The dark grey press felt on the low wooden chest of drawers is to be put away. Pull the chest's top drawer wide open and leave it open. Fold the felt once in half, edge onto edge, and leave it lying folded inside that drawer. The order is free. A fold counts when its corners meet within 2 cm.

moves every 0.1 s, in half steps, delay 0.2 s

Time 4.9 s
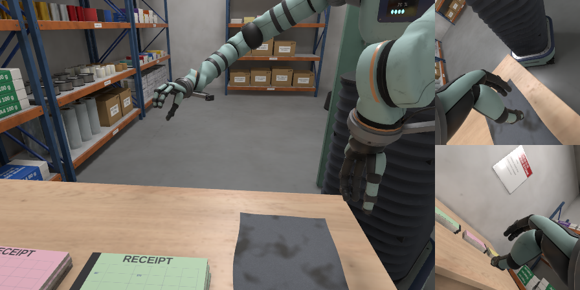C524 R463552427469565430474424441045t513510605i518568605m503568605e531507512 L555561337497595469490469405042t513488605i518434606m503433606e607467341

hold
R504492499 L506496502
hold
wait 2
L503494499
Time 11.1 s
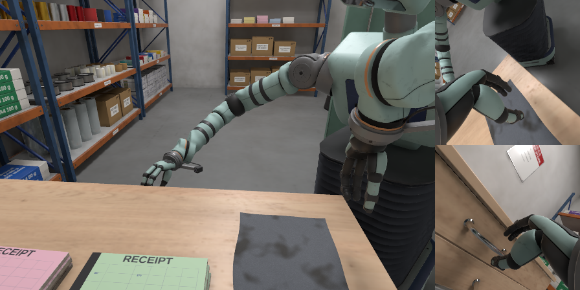C524 R453608407469564430474423441045t513510605i518568605m503568605e516571501 L555561338497595469490469405042t513488605i518434606m503433606e616478324

R496506490
R502498496
hold
hold
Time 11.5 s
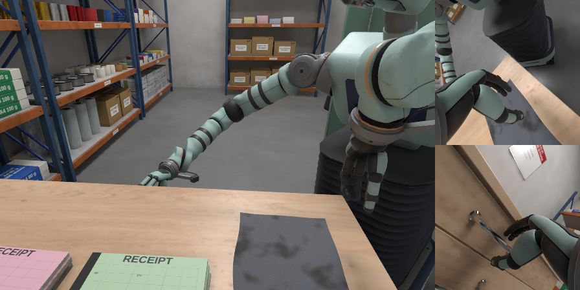C524 R451611404468564430474423441045t513510605i518568605m503568605e515572497 L555561338497595469490469405042t513488605i518434606m503433606e616478324

Rt500504500i500497500m500498500
Rt500506500i500495500m500495500
Rt500506500i500495500
Rt500505500i500495500m500495500
Rt500504500i500495500m500496500
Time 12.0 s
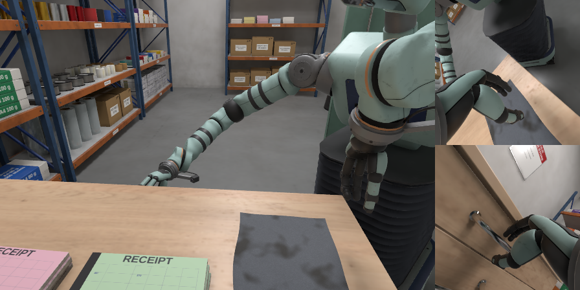C524 R451611404468564430474423441039t513514605i518565605m503565605e515573497 L555561338497595469490469405042t513488605i518434606m503433606e616478324

Rt500504500i500495500m500496500
Rt500504500i500495500m500496500
Rt500505500i500495500m500496500
Rt500505500i500495500m500496500
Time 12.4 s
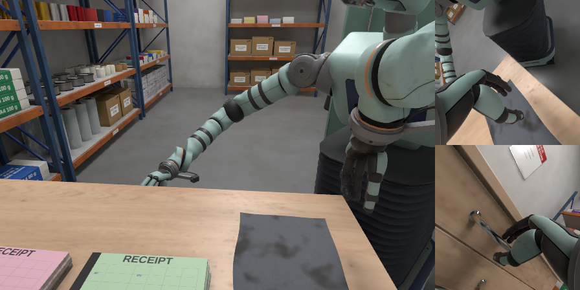C524 R451611404468564430474423441029t513519605i518559605m504560605e515573498 L555561338497595469490469405042t513488605i518434606m503433606e616478324

Rt500505500i500495500m500496500
Rt500505500i500495500m500496500
Rt500505500i500495500m500496500
Rt500505500i500495500m500496500
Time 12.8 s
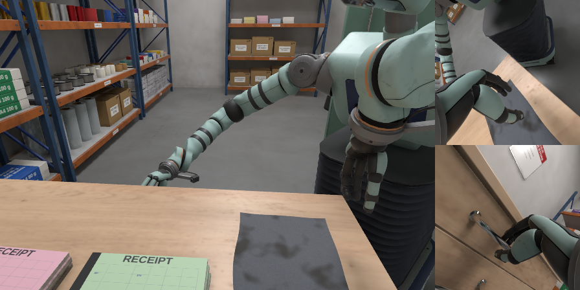C524 R451611404468564430474423441018t513524605i518553605m504556605e515572498 L555561338497595469490469405042t513488605i518434606m503433606e616478324

Rt500505500i500495500m500495500
Rt500505500i500494500m500501500
Ri500494500m500501500
Rt500507498i500495498m500497499
